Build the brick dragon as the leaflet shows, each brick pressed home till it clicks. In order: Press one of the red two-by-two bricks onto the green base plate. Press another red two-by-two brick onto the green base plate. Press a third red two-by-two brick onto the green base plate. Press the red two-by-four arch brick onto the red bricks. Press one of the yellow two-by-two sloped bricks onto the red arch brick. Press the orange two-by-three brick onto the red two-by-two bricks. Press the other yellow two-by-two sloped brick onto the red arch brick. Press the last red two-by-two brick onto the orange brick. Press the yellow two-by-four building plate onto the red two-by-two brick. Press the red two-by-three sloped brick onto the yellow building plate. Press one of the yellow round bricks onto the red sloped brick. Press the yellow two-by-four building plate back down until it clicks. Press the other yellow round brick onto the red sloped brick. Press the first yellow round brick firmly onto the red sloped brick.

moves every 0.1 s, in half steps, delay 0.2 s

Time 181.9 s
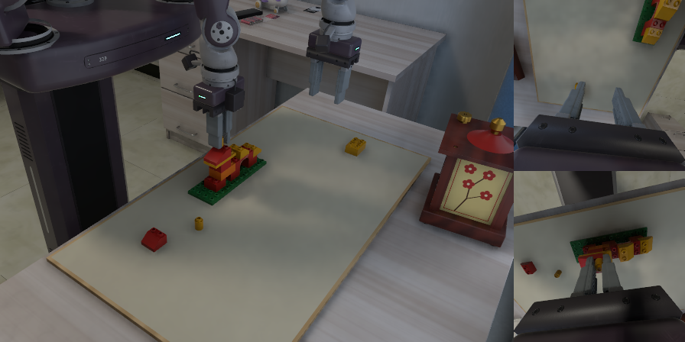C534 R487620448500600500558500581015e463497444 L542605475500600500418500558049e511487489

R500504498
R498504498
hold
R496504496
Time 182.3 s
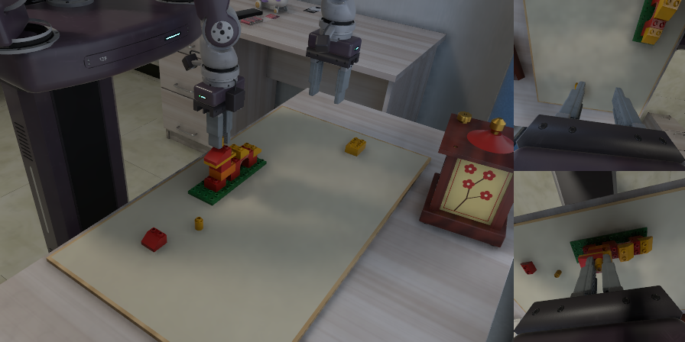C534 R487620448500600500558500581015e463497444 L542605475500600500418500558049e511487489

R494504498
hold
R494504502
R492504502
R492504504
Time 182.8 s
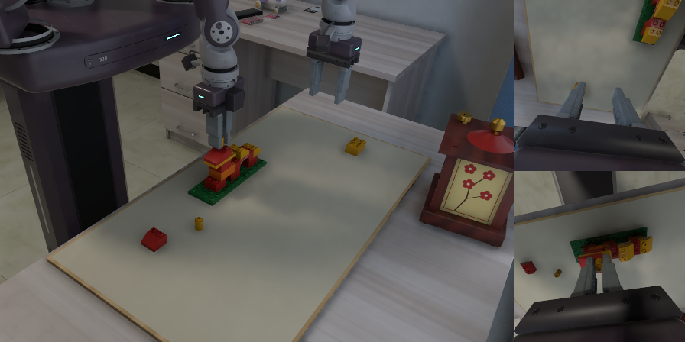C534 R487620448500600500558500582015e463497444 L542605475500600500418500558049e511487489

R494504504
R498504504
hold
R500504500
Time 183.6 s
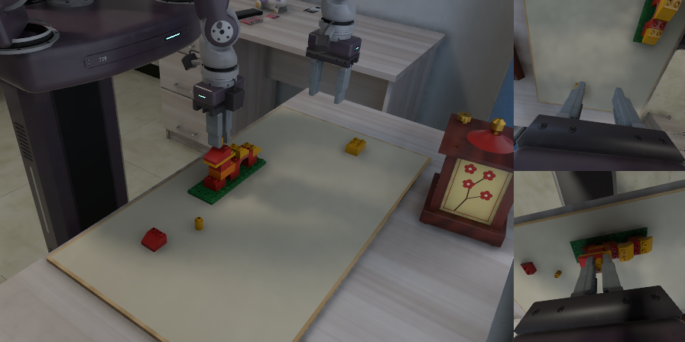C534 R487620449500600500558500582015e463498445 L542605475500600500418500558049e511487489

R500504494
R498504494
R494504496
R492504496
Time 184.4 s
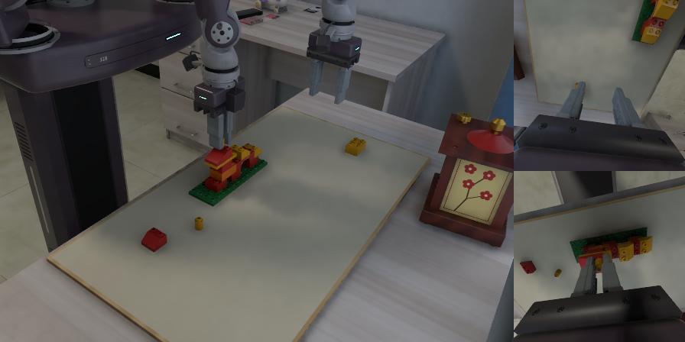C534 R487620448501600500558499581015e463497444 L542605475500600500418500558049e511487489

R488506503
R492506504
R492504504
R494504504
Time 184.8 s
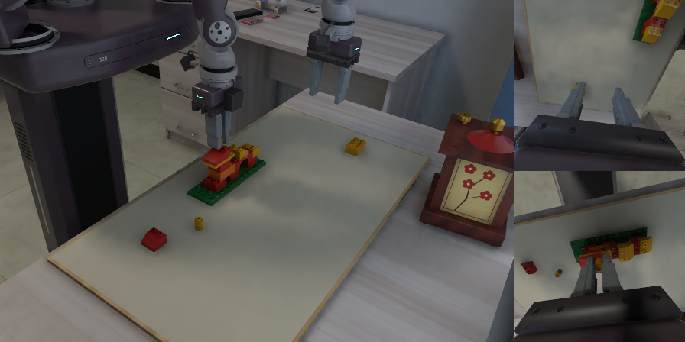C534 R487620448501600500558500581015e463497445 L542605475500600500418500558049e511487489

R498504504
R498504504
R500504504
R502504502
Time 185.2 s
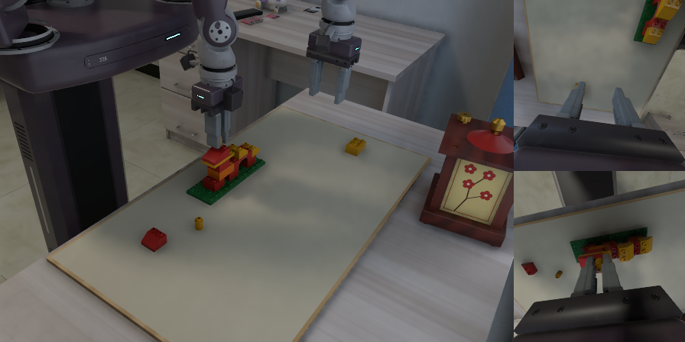C534 R486620449500600500558500581015e463497445 L542605475500600500418500558049e511487489

R504504500
R504504500
R504504498
R506504498
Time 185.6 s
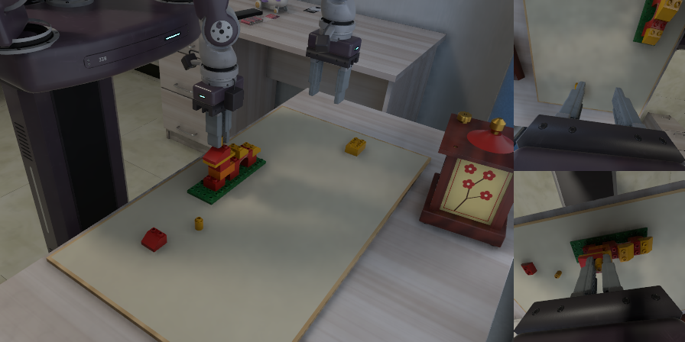C534 R487620449500600500558500582015e463498445 L542605475500600500418500558049e511487489

R504504496
R500504494
hold
R496504494
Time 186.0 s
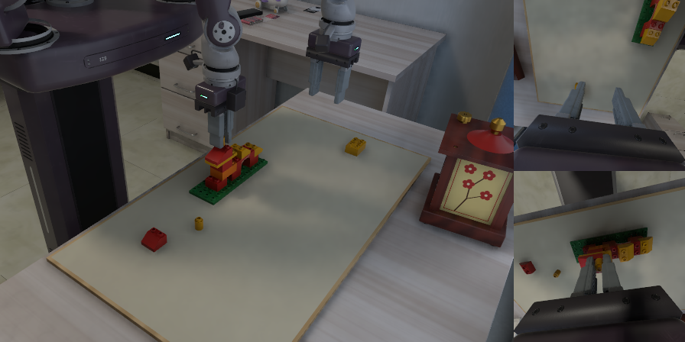C534 R488620449500600500558500581015e463498444 L542605475500600500418500558049e511487489

R492504494
R490504496
R490504500
R490504502
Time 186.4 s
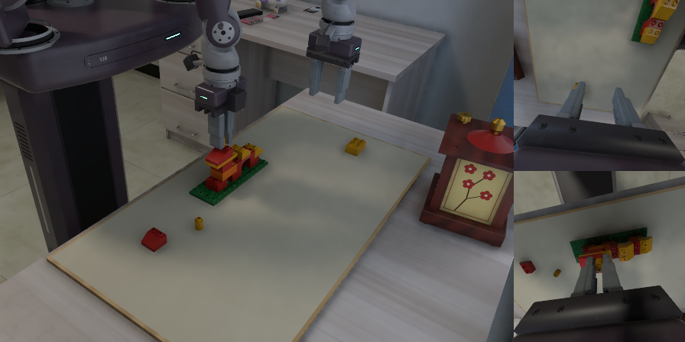C534 R488620448500600500558499581015e463497444 L542605475500600500418500558049e511487489

R488504501
R490504504
R494504504
R496506502500504502500
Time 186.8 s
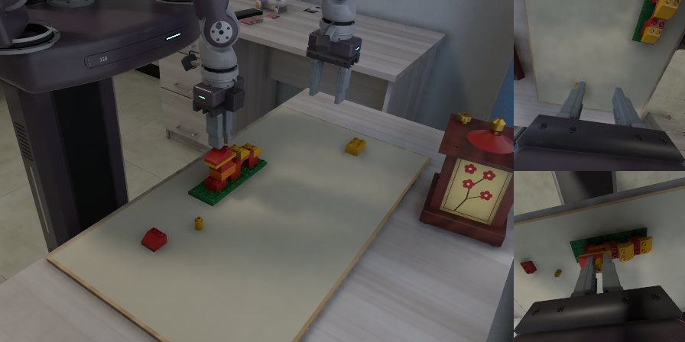C534 R487620448501600500558500581015e463497445 L542605475500600500418500558049e511487489

R498504500500502500500
R498504500500496500500
R498504500500492500500
hold
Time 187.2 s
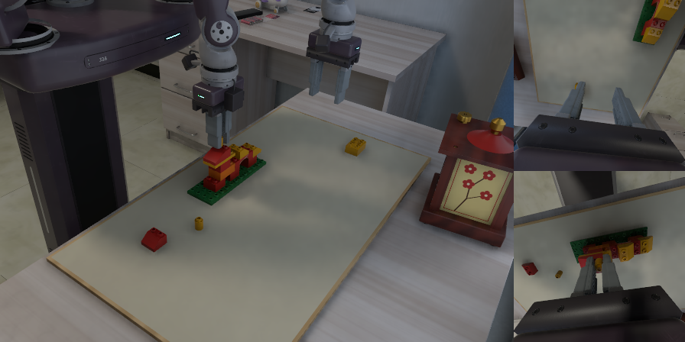C534 R487620448500600500559500581015e463497445 L542605475500600500418500558049e511487489

R500506500500502500500
R500504500500508500500
R502504500
R502504498500498500500
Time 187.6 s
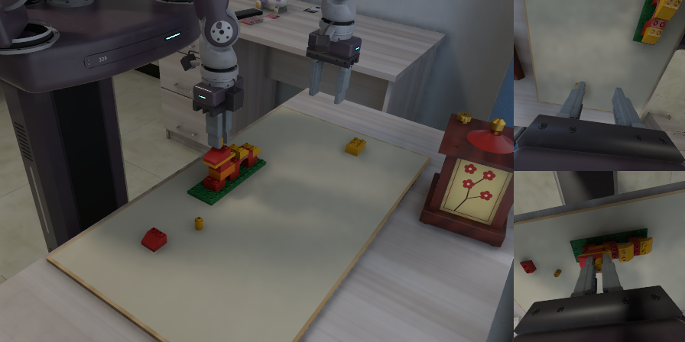C534 R487620448500600500558500582015e463497445 L542605475500600500418500558049e511487489

R500504498500494500500
R500504500500494498500
R500504500500500498500
R500504498500506500500
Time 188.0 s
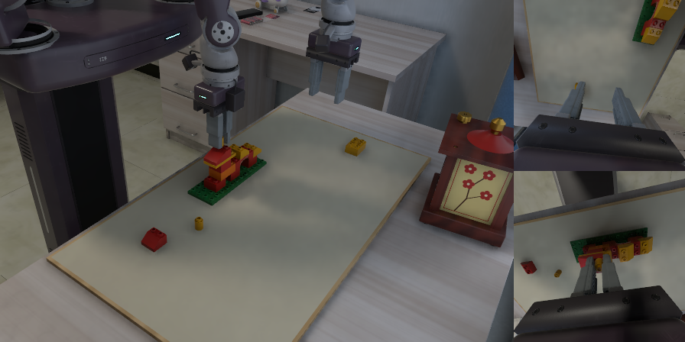C534 R487620448500600500556500583015e463497445 L542605475500600500418500558049e511487489

R498504498500506500500
R498504500500500500500
R496504500500494500500
hold
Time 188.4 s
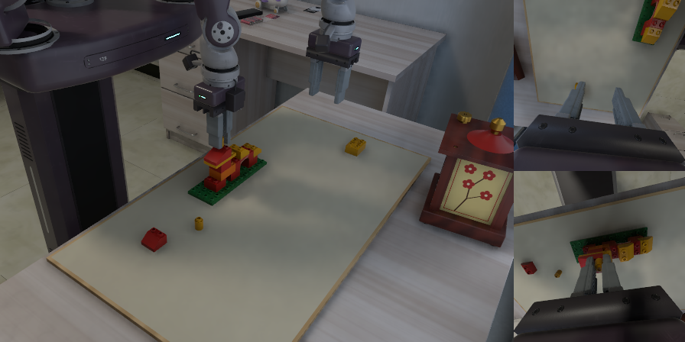C534 R487620448500600500558500581015e463497444 L542605475500600500418500558049e511487489

hold
R494504502500504500500
R494504502500506500500
R496504502
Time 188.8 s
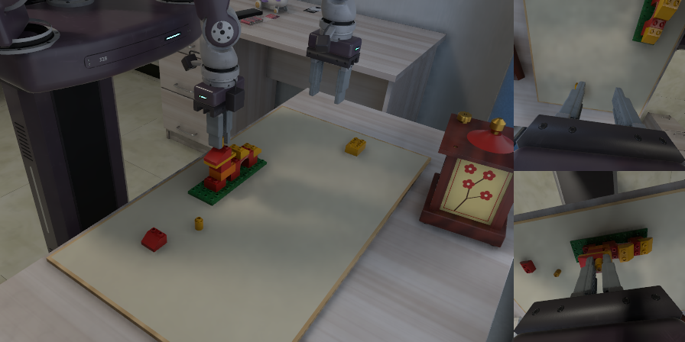C534 R487620448500600500558500582015e463497445 L542605475500600500418500558049e511487489

R496504504500496500500
R496504502500492500500
R498504500502496500500
R500504500502504500500
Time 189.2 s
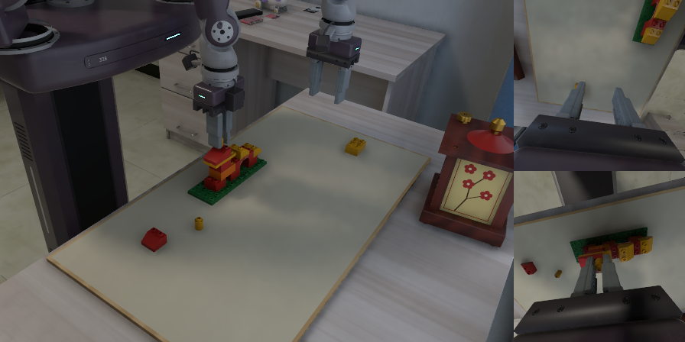C534 R487620449500600500556500583015e463497445 L542605475500600500418500558049e511487489

R500504498500508500500
R498504496
R500504496500498500500
R500504496500492500500
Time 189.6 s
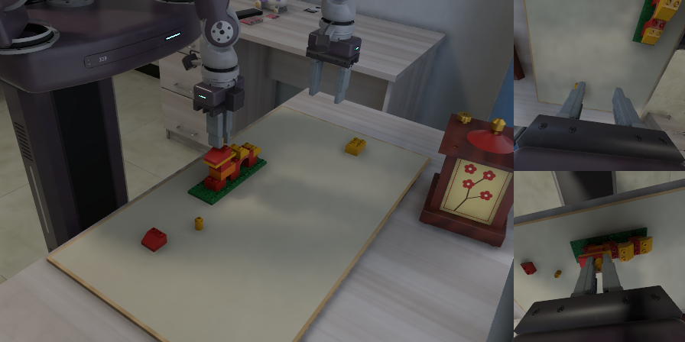C534 R487620449500600500559500581015e463497444 L542605475500600500418500558049e511487489

R498504496
R496504496500502500500
R494504498500506500500
R492504500500506500500
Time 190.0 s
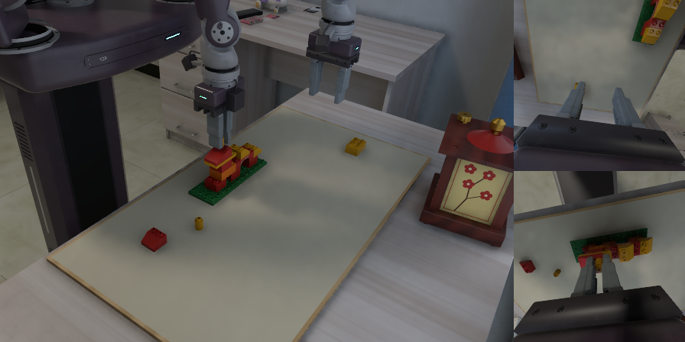C534 R487620448500600500557500582015e463497444 L542605475500600500418500558049e511487489

R492504500500500500500
R490504500500494500500
R490504502500494502500
R490506504500498502500
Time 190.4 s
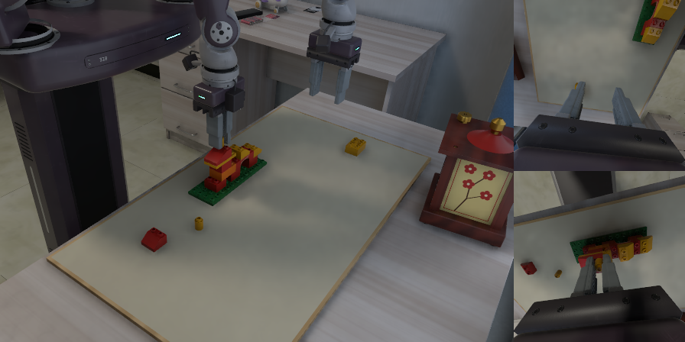C534 R487620448501600500557499582015e463497444 L542605475500600500418500558049e511487489

R492506504500504500500
R494504504500506500500
R498504502500502502500
R498504502502496502500
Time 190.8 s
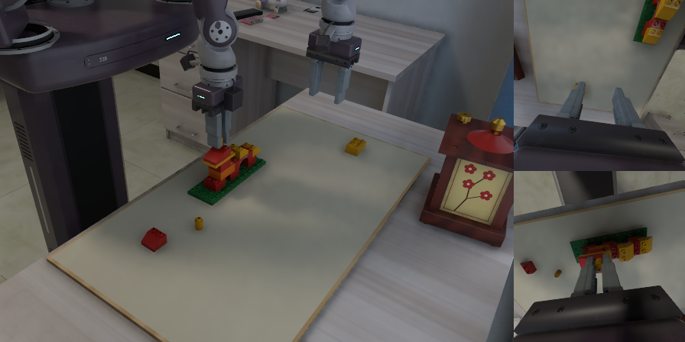C534 R487620449501600500558500581015e463497445 L542605475500600500418500558049e511487489

R500504502502494500500
R502504500
R504504500500504500500
R504504498500508500500
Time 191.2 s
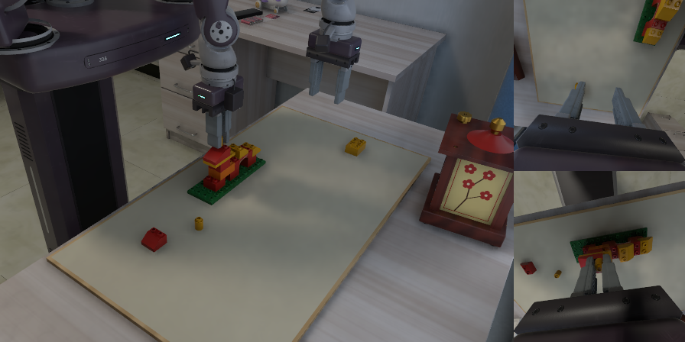C534 R487620449500600500557500582015e463497445 L542605475500600500418500558049e511487489

R504504498500502498500
R504504496500496498500
R502504496500492500500
R500504494500496500500
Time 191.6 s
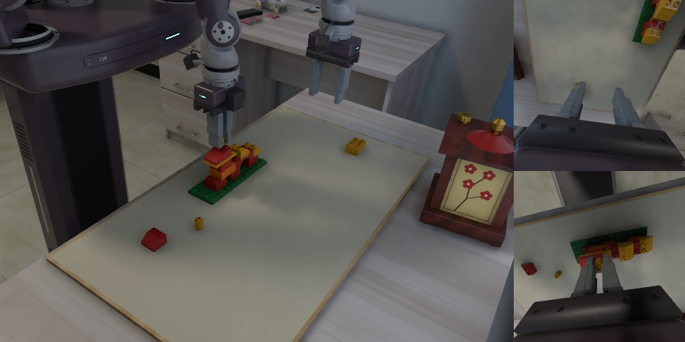C534 R487620449500600500558500581015e463498445 L542605475500600500418500558049e511487489

R498504496500504498500
R496504498500508500500
R492504496500504500500
R492504496500498500500
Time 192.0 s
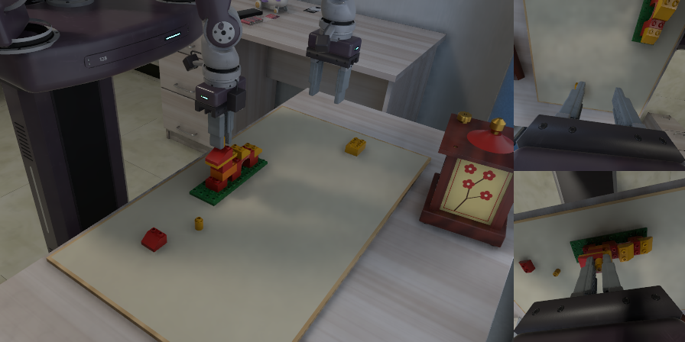C534 R488620448500600500559500581015e463498444 L542605475500600500418500558049e511487489

R490504498500492500500
R490504500
R490504500500500500500
R488504499500506502500
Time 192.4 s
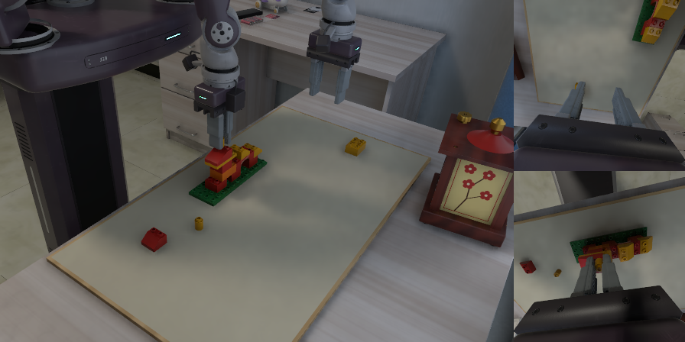C534 R487620448501600500556499583015e463497444 L542605475500600500418500558049e511487489

R490504502500506502500
R492504504500500500500
R494506504500494500500
R496506502500494502500
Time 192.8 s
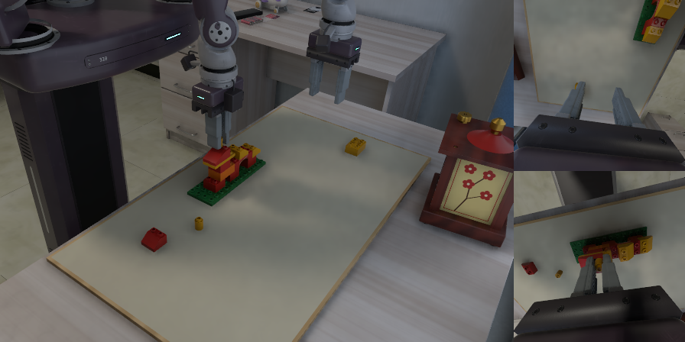C534 R487620448501600500559500581015e463497444 L542605475500600500418500558049e511487489

R496504504
R498504504502506500500
R500504504500508500500
R500504502500502500500
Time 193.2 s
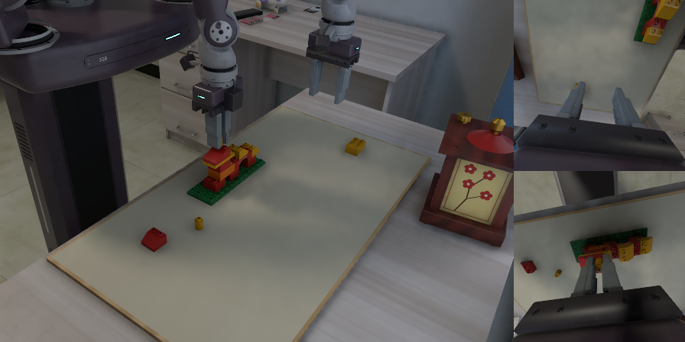C534 R487620449500600500558500581015e463497445 L542605475500600500418500558049e511487489

R502504498502494500500
R502504498500492500500
hold
R500504498500504498500
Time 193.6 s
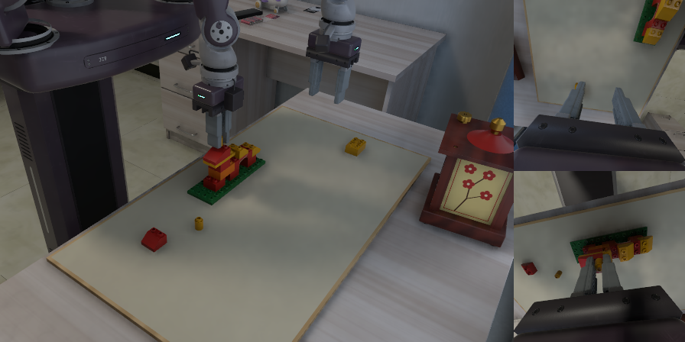C534 R487620449500600500557500582015e463497445 L542605475500600500418500558049e511487489

R502504498500508498500
hold
R502504496500498500500
R500504498500492500500
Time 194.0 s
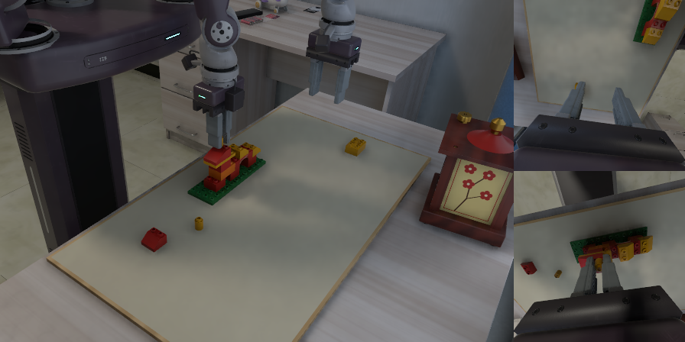C534 R487620449500600500559500581015e463497445 L542605475500600500418500558049e511487489

hold
R498502498500502498500
R496504500500508498500
R496504500500506500500
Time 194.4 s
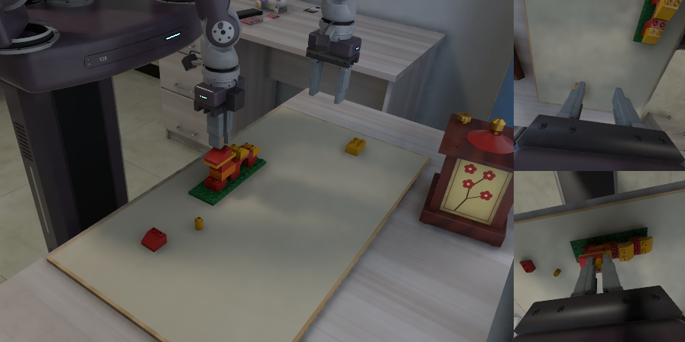C534 R487620448500600500557500582015e463497444 L542605475500600500418500558049e511487489

R496504500500498500500
R494504502500494500500
R494504502500494500500
R494504502500500500500
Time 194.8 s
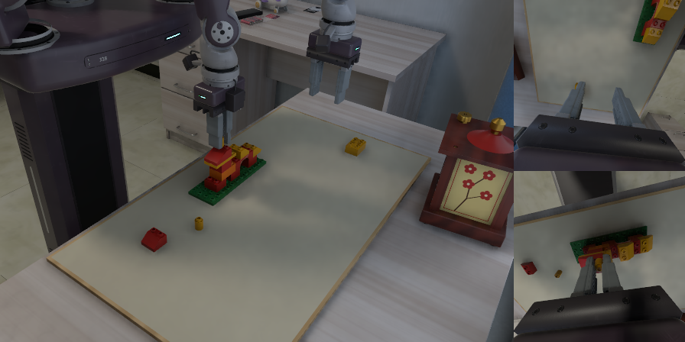C534 R487620448500600500557500582015e463497445 L542605475500600500418500558049e511487489

R496504502500506500500
R494504502502506500500
R496504502502500500500
R496504500500494502500
